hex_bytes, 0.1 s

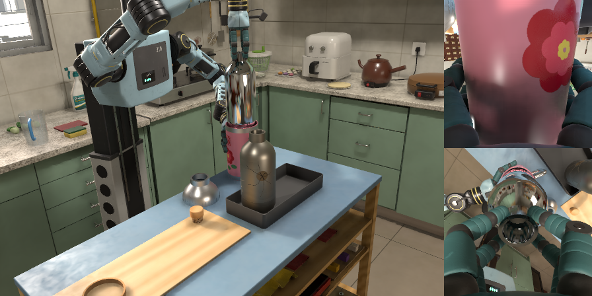R 46 199 1278, 0 100 0, 5 0 -100, 21, tips 19 -18 130, 19 19 130, -19 21 131, -19 -20 131. L 45 505 1281, 30 26 -92, 95 0 31, 106, tips 19 61 131, 19 -62 131, -19 -64 130, -19 63 131. Base. Camera 627, -2 38 93, 100 5 0

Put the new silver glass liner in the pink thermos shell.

8017FC8248017FE7E4F2D8008008008008008008008008008008008008008008008008008002E9800800800800800800800800800800800800800800800
